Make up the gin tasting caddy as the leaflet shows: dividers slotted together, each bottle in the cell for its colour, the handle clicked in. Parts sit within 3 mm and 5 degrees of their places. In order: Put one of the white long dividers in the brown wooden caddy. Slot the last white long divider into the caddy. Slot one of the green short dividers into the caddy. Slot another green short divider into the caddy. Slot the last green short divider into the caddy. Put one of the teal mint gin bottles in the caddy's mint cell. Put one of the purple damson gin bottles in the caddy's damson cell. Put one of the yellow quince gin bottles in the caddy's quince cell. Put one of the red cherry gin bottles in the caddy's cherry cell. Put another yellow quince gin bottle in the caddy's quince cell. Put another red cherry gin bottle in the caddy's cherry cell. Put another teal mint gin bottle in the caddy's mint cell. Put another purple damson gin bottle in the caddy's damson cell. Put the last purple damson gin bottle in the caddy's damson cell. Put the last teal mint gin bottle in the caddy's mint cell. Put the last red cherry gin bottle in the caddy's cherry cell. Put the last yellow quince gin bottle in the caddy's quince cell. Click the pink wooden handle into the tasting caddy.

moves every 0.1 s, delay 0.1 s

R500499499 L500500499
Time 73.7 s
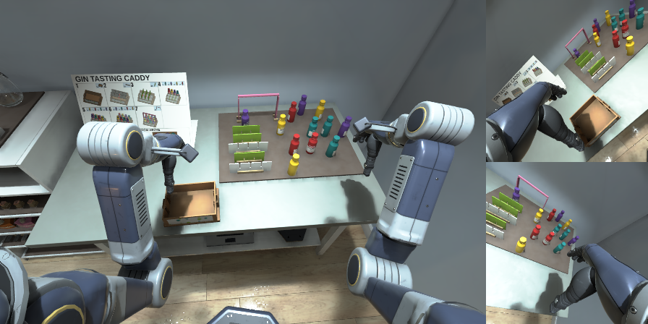C551 R578617355500600500512500599096t515488623i521606624m504606625r487607622l472604602e563623281 L457615341500600500488500401096t515512623i521394624m504394625r487393622l472396602e448631280

L498501499500502500500
L496503499500505500500
L492506499500510500500
L489509500500515500500
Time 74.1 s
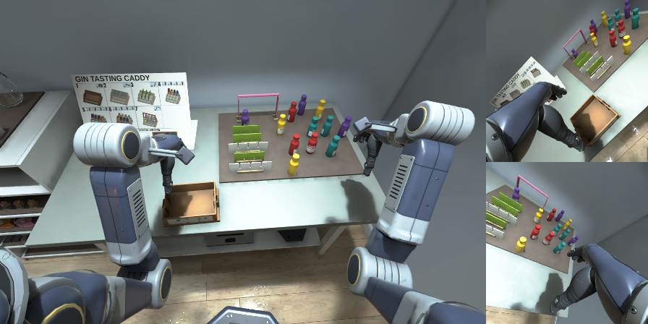C551 R578617355500600500512500599096t515488623i521606624m504606625r487607622l472604602e563623281 L455616341500600500483500401096t515512623i521394624m504394625r487393622l472396602e447631280

L487510501500518500500
L487511501501518500500
L486511500501518499500
L486511500500518499500
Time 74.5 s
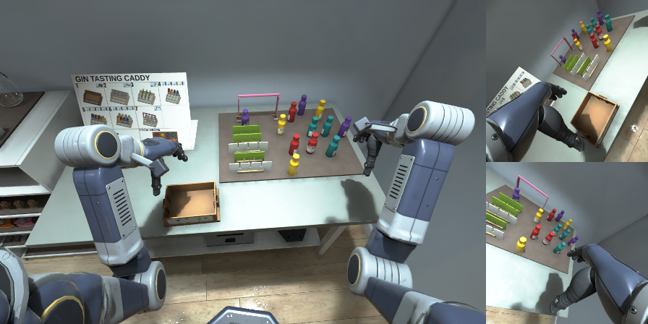C551 R578617355500600500512500599096t515488623i521606624m504606625r487607622l472604602e563623281 L450621341500600500458500409096t515512623i521394624m504394625r487393622l472396602e445632277

L487511500500518500500
L487511500500518500500
L486510500500518500500
L486510500500518500500
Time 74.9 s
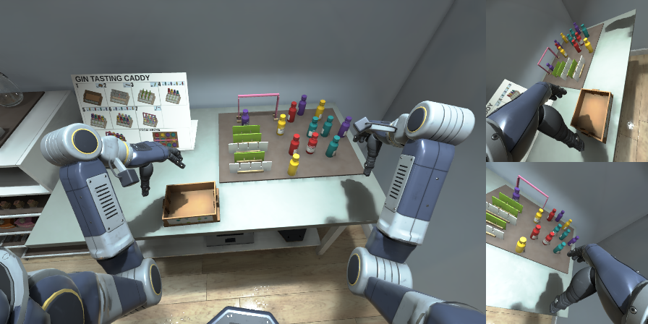C551 R578617355500600500512500599096t515488623i521606624m504606625r487607622l472604602e563623281 L444626342500600500434500425096t515512623i521394624m504394625r487393622l472396602e442632278

L487511500500518501500e484497504
L487510500500518501500e474496500
L487510500500517500500e473496499
L489509500500515499500e478496500
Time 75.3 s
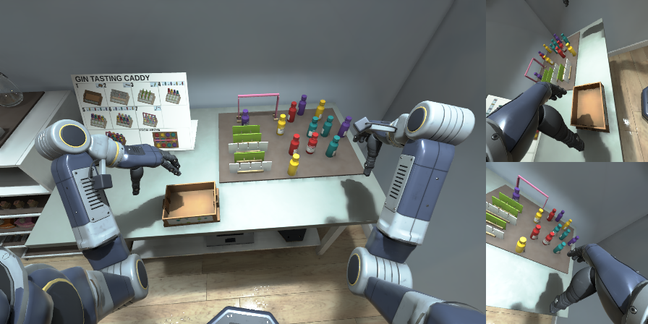C551 R578617355500600500512500599096t515488623i521606624m504606625r487607622l472604602e563623281 L438630342499600500416499445096t515512623i521394624m504394625r487393622l472396602e435630279

L492507500500512500500e484496500
L494505499500508500500e488496500
L497503499500505500500e493498500
hold
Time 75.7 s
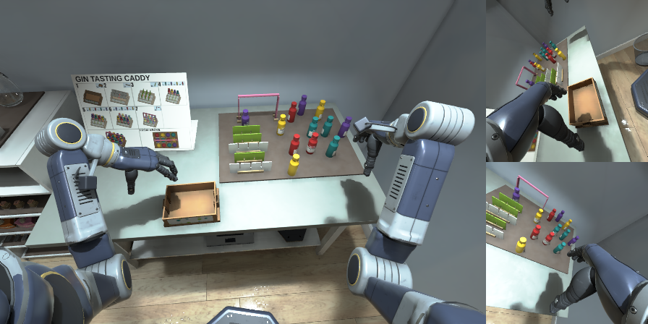C551 R578617355500600500512500599096t515488623i521606624m504606625r487607622l472604602e563623281 L435634342500600500409500460096t515512623i521394624m504394625r487393622l472396602e428629279

L500499499
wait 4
L501499499
hold
hold
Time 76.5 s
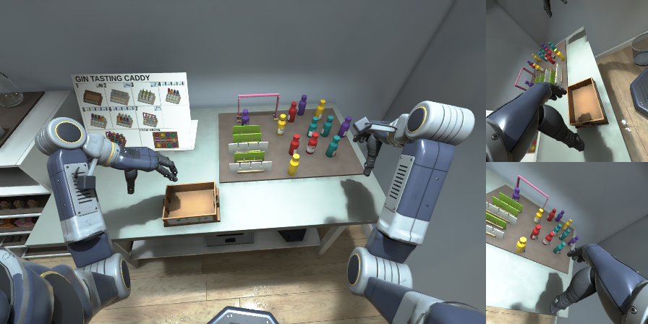C551 R578617355500600500512500599096t515488623i521606624m504606625r487607622l472604602e563623281 L435634342500600500408500460096t515512623i521394624m504394625r487393622l472396602e427628279

hold
B503500504
B511500514
B522500528
L500501502500500500500 B533500542
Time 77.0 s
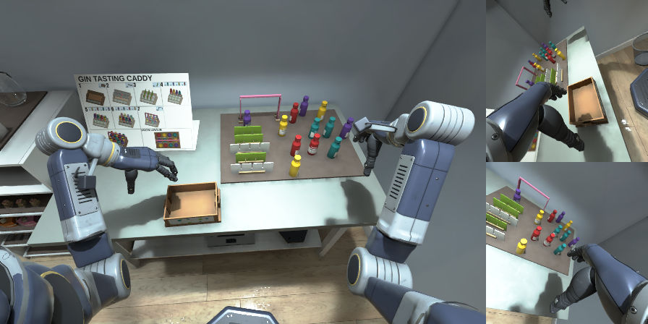C550 R577617357500600500511500599096t515488623i521606624m504606625r487607622l472604602e563623283 L434633343500600500408500460096t515512623i521394624m504394625r487393622l472396602e427629280

B541501553
B547501560
B551502565
B552502566
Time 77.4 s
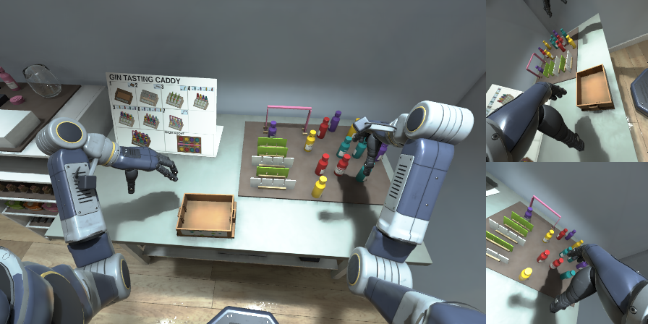C551 R577613356500600500509500600096t515488623i521606624m504606625r487607622l472604602e564618281 L435629339500600500409500458096t515512623i521394624m504394625r487393622l472396602e429624275

B550502564
B546501559
B540501552
B532501541
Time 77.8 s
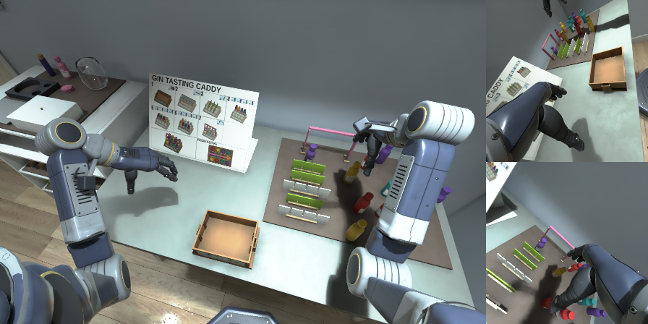C551 R579616355500600500509500600096t515488623i521606624m504606625r487607622l472604602e566622280 L437633338500600500409500458096t515512623i521394624m504394625r487393622l472396602e430628274

B522500528
B510500513
hold
hold
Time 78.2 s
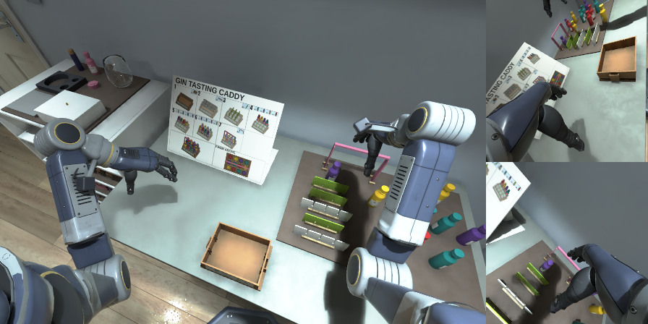C552 R579613347500600499512501599096t515488623i521606624m504606625r487607622l472604602e565619272 L437630335500600500408500461096t515512623i521394624m504394625r487393622l472396602e429625270

hold
hold
hold
hold
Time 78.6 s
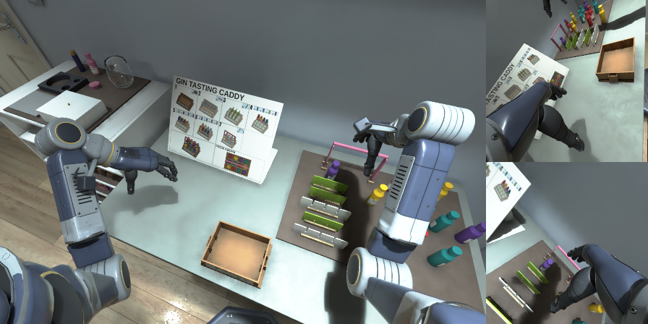C551 R579613347500600500512500599096t515488623i521606624m504606625r487607622l472604602e565619273 L437629334500600500408500461096t515512623i521394624m504394625r487393622l472396602e429624271

hold
hold
hold
hold
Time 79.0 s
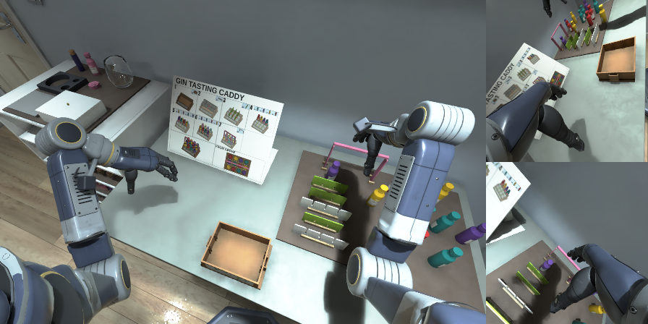C551 R579613346500600500512500599096t515488623i521606624m504606625r487607622l472604602e565619272 L437629334500600500408500461096t515512623i521394624m504394625r487393622l472396602e429624270

hold
Ri501500500r500487501l500497502
Ri502500500m501500500r500460494l502476507
Rm502500500r502439468l506444494
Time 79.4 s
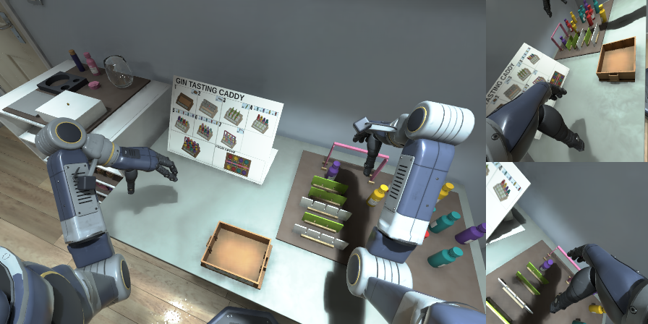C551 R579613347500600500512500599096t515488623i521606624m504606625r487604622l472604602e565619272 L437629334500600500408500461096t515512623i521394624m504394625r487393622l472396602e429624270

Ri502500500m502500500r503448451l507438465
Rr502474452l505460454
Rr501494473l502489463
Rl500500487
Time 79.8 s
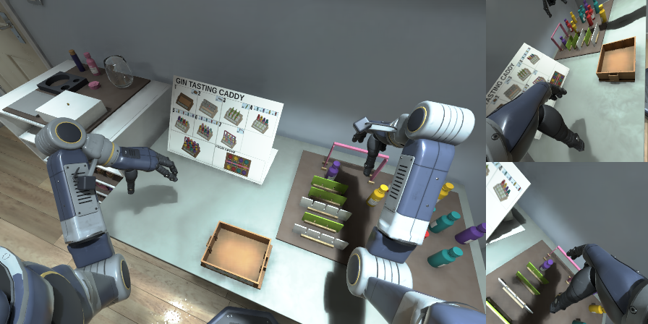C551 R579613347500600500512500599096t515488623i524605624m506606625r490540577l479538576e565619272 L437629334500600500408500461096t515512623i521394624m504394625r487393622l472396602e429624270

Rt500501501i500498501m500498500r500500497l500501494
R498504495500501500500t500503501i500496501
R494510489500502500500t500501500i500497501m500499500
R489517481500503500500t500507501i500494500m500495500
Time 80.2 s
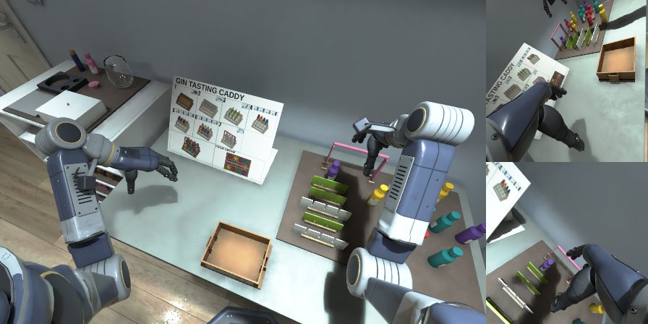C551 R579614346500600500513500599096t515489623i524604625m506605625r490540566l478539560e564620272 L437629334500600500408500461096t515512623i521394624m504394625r487393622l472396602e429624270

R485523474500505500500t500509501i500493500m500493500
R482527470500506500500t500513501i500489500m500488500
R481529469500506500500i500495500m500488500
R481529470500506500500i500489500m500488500
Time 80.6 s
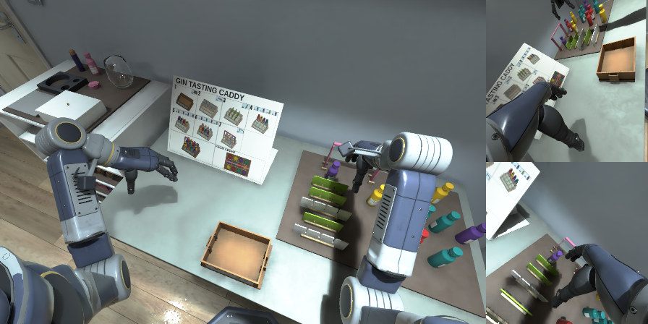C551 R573623336500600500519500598084t515498625i524595625m506598625r490540566l478539560e559627258 L437629334500600500408500461096t515512623i521394624m504394625r487393622l472396602e429624270

R480529471500506500500t500504498i500494500m500489500
R481529470500506500500t500509499i500489500m500488500
R481528470500506500500t500511500i500489500m500494500
R482526472500506501500t500512500i500488500m500489500
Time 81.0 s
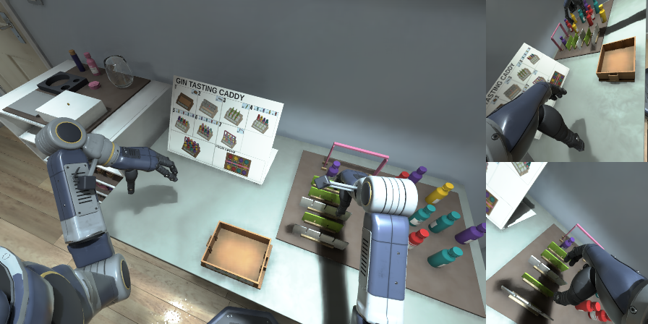C551 R564636323500600500528500596063t515506624i524585626m506583625r490540566l478539560e554631236 L437629334500600500408500461096t515512623i521394624m504394625r487393622l472396602e429624271

R485524475500505501500t500511500i500494500m500495500
R488519480500504500500t500510500i500494500m500495500
R491514485t500503500i500496500m500495500
R495508491500501500500t500503500i500496500
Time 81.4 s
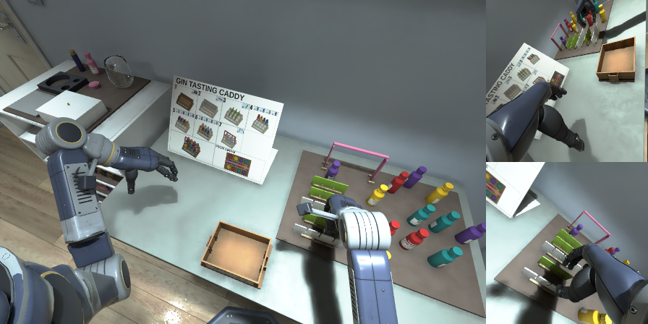C551 R558646313500600500536500593039t515520624i524574626m506574625r490540566l478539560e552630219 L437629334500600500408500461096t515512623i521394624m504394625r487393622l472396602e429624271

R499503496t500503499i500497499m500498499
Rt499500500i500499500m500499500
Rt500503500i500498500m500498500
Rt501508498i499495499m500494499r500500497l501501498
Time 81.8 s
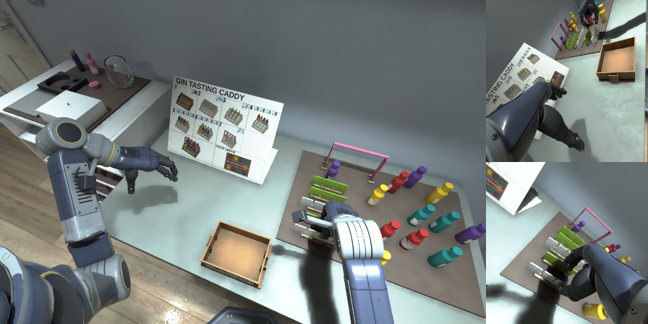C551 R556649311500600500537500593032t515523624i524569625m506570625r490540566l478539560e552629215 L437629334500600500408500461096t515512623i521394624m504394625r487393622l472396602e429624271

Rt500501500i500501500m501500500r501500500l501500500
Ri500502500
Rm500503501r500500501
hold
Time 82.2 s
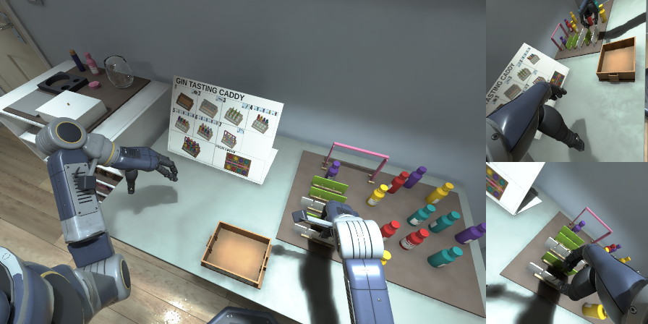C551 R556649311500600500537500593029t515525624i523569625m507569625r491540566l479539559e552629215 L437629334500600500408500461096t515512623i521394624m504394625r487393622l472396602e429624271

hold
R501504499
R501508499
R501514498t500505499i500498500m500497499
R500518498t500503500i500497500m500497500
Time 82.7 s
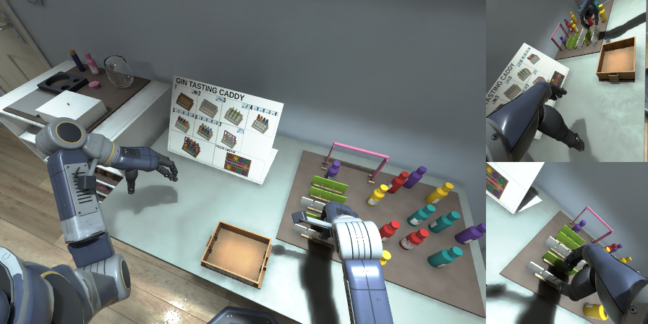C551 R556650311500600500537500593031t515524624i524570625m506570625r490540566l479539559e552629214 L437629334500600500408500461096t515512623i521394624m504394625r487393622l472396602e429624271

R500519499t500505499m500497499
R500517500t501511498i499495499m500495499r500500497l500500498
R501513499t500501500i500499500m500499500r500500501l500501500
R501509499t500505499i500496499m500497499r500500499l500500499
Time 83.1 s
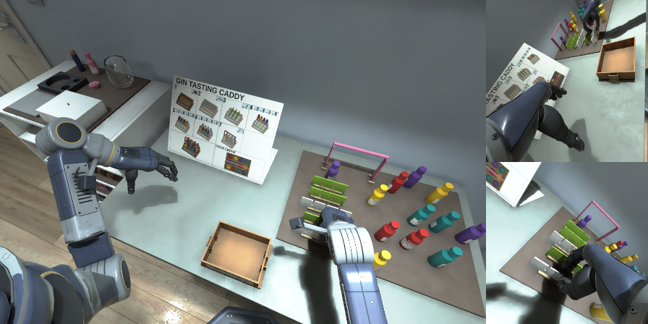C551 R556658311500600500536500593021t515530623i523566625m506566625r490540565l479539559e552628211 L437629334500600500408500461096t515512623i521394624m504394625r487393622l472396602e429624271

R500504499t499494502i501501501m500502501r500500502l500500501
hold
R500500499
hold
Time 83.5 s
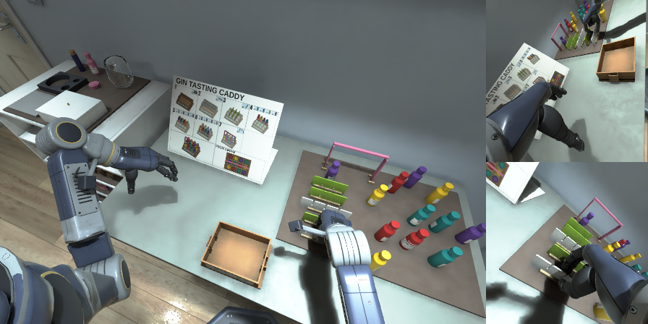C551 R556661311500600500537500593021t515529624i524565625m506566625r490540566l479539559e552628210 L437629334500600500408500461096t515512623i521394624m504394625r487393622l472396602e429624271

Rt500505500i500495500m500496500
Rt500507500i500494500m500495500
Ri500494500m500495500
Rt500506500i500493500m500495500
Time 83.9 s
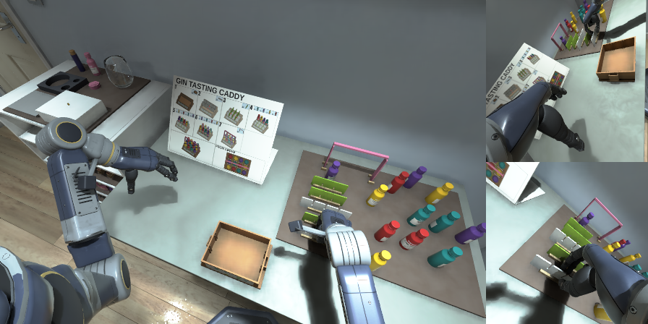C551 R556661311500600500537500593014t515533625i524561626m506562625r490540566l479539559e552628210 L437629334500600500408500461096t515512623i521394624m504394625r487393622l472396602e429624271

Rt500505500i500494500m500495500
Rt500505500i500493500m500495500
Rt500505500i500494500m500495500
Rt500505500m500495500
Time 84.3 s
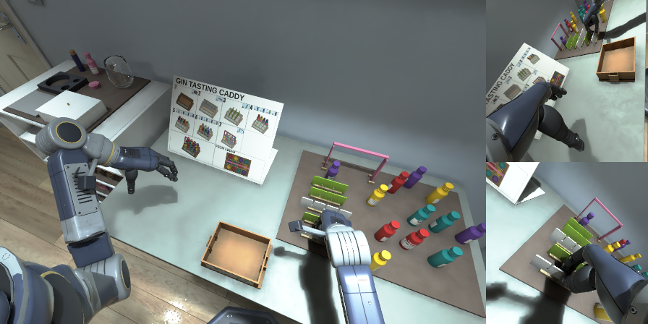C551 R556661311500600500537500593003t515538625i524554626m506557625r490540566l479539559e552628210 L437629334500600500408500461096t515512623i521394624m504394625r487393622l472396602e429624271

Rt500501500i499498499m500495500
Rt501507498i498494498m500498499
Rt502516493i497490496m500495496r500500497l500500498
Rt503526488i497488495m499492494l501500497
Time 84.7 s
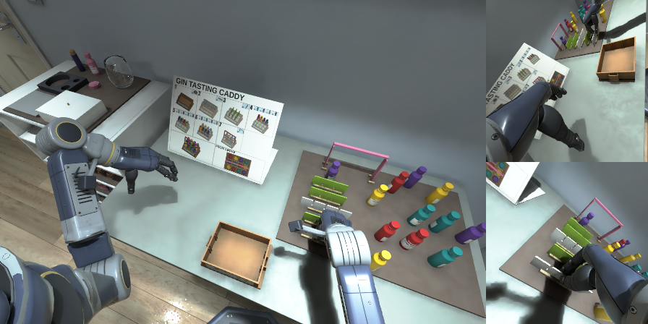C551 R556661311500600500537500593000t515540625i523551626m506552625r490540566l479539559e552628210 L437629334500600500408500461096t515512623i521394624m504394625r487393622l472396602e429624271

Rt503527488i497487495m499491495r500500497
R500498499t504527488r500500497l501501497
R500494498t503521491m500495497r500500497
R500488498500500500500t503523489i495488494m500493496l500500498
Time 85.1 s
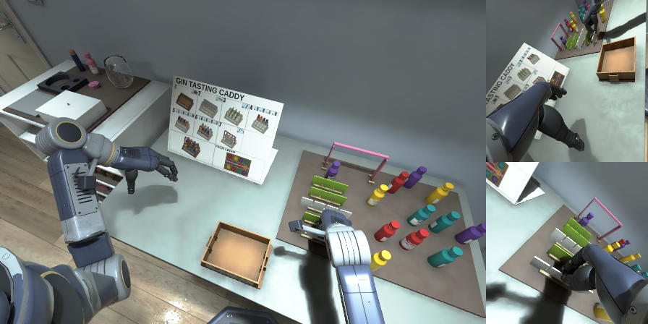C551 R556660311500600500537500593000t515544623i526549625m505550623r490540562l479540556e552628210 L437629334500600500408500461096t515512623i521394624m504394625r487393622l472396602e429624271

R500479498r500500497l500500498
R500474498l500500498
R500475499i494490495r500501497l500501498
R500478499
